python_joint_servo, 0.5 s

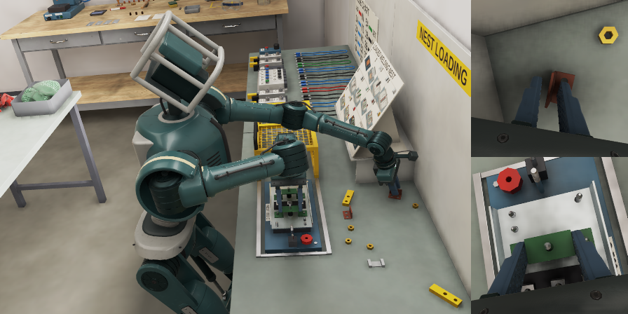R joints 95 -16 -112 85 -80 99 5, 328 43 64, 3 -53 -85, -100 -6 0, 52. L joints 75 16 -82 47 60 -71 13, 677 187 26, 32 13 -94, -33 -91 -24, 20. Torso joints 382. Base. Camera 381 -1114 986, -15 84 -52, 99 11 -11
right.servo_j([1.661, -0.286, -1.962, 1.476, -1.390, 1.722, 0.080])
right.gripper.move(0.052)
left.servo_j([1.314, 0.279, -1.436, 0.817, 1.051, -1.240, 0.222])
left.gripper.move(0.020)
torso.move(0.382)
base.move(0.000, 0.000, 0.000)

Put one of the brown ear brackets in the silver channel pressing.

right.servo_j([1.659, -0.283, -1.961, 1.477, -1.393, 1.715, 0.078])
right.gripper.move(0.067)
left.servo_j([1.315, 0.275, -1.434, 0.805, 1.053, -1.238, 0.213])
left.gripper.move(0.000)
